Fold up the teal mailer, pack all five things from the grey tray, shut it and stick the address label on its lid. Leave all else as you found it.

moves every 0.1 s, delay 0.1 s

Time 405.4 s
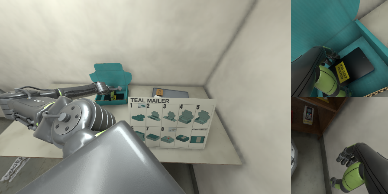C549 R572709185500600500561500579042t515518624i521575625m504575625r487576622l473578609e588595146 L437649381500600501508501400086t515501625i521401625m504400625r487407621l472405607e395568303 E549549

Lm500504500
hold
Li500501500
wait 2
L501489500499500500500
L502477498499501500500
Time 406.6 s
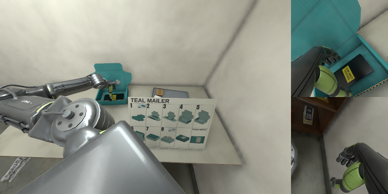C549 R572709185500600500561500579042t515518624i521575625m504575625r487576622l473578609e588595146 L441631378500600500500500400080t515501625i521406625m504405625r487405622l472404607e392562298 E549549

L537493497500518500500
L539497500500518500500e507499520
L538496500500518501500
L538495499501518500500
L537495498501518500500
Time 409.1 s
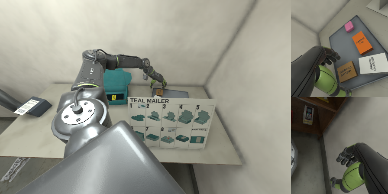C549 R572709185500600500561500579042t515518624i521575625m504575625r487576622l473578609e587595145 L525634392500600506401500510080t515501625i521406625m504405625r487405622l472404607e447558352 E549549

L508506504
hold
L499499499501500500500
hold
hold
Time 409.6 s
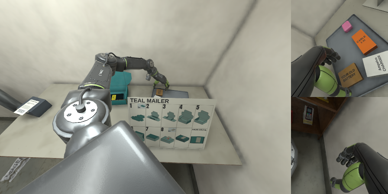C549 R572709185500600500561500579042t515518624i521575625m504575625r487576622l473578609e587595145 L530638394501600507402499518080t515501625i521406625m504405625r487405622l472404607e454561353 E549549

hold
L499498499
L498498499
hold
hold
L499499499
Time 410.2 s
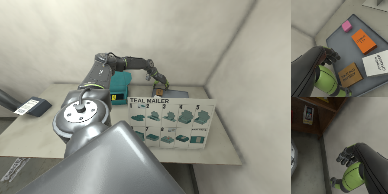C549 R572709185500600500561500579042t515518624i521575625m504575625r487576622l473578609e587595145 L530638394500600507402499518080t515501625i521406625m504405625r487405622l472404607e454561353 E549549

hold
L500502499t500497500i500506500m500505500r500505500l500504502
L500506499499500500500
L501511500m500505500r500505500
L501514501499500500500t500497499l501502501
L501516500499500500500
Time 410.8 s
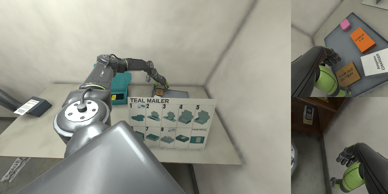C549 R572709185500600500561500579042t515518624i521575625m504575625r487576622l473578609e587595145 L530642394500600506402499518072t515498625i521411625m504411625r487411622l472408608e456563353 E549549

L500516499499500500500t500501500i500501500
L499514499499500500500t500499500e509506500
L499511499499500500500
L500507499
L499504499
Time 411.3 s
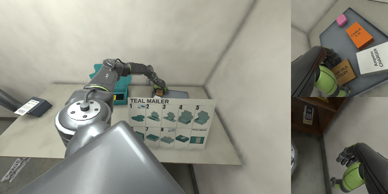C549 R572710185500600500561500579042t515518624i521575625m504575625r487576622l473578609e587595145 L530650394500600503402500518068t515495624i521412625m504411625r487411622l473411609e460568353 E549549

hold
Li500499500
hold
Lt500494500i500506500m500505500r500505500l500504500
Ll500504500
Lt500494500m500505500r500505500l499502500
Lt500495500i500506500m500505500r500505500l499498499
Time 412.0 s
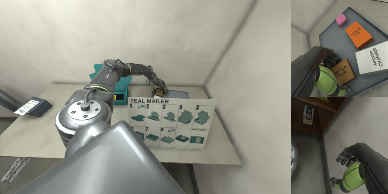C549 R572710185500600500561500579042t515518624i521575625m504575625r487576622l473578609e587595146 L530651394501600503402500518061t515491624i521415625m504415625r488415622l474416611e460569353 E549549

Lt500496500m500505500r500505500l499497498
Lt500496500i500505500m500505500r500505500l499494498
Lt500501500i500505500m500500501r500505500l499492498
Lm500499500r500499500
Li500505500r500499500
